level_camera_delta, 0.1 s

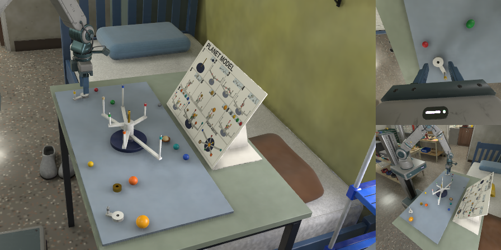R -330 812 1426, 0 100 0, 40 0 -91, 50. Base. Camera 865, 5 56 83, 100 -9 0

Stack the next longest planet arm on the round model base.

R500516500 B500500500
